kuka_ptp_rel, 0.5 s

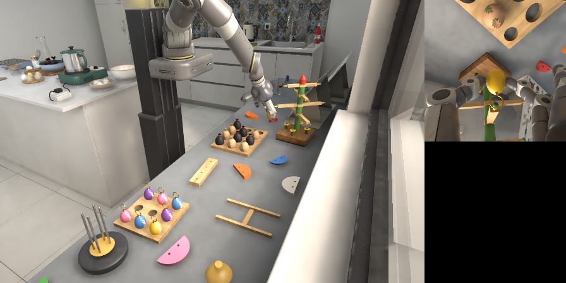R joints 49 61 55 136 72 -26 155, 476 127 950, 23 37 -90, -65 75 14, 32, tips 0 -28 175, 30 105 171, 0 27 178, -30 105 171. Torso joints 922. Base. Camera 840 -1043 1451, -45 76 -48, 87 49 -3

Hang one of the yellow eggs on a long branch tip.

PTP_REL {A1 -2.86, A2 -0.27, A3 -0.51, A4 -2.53, A5 2.54, A6 0.87, A7 -1.27}
GRIP(17.1)
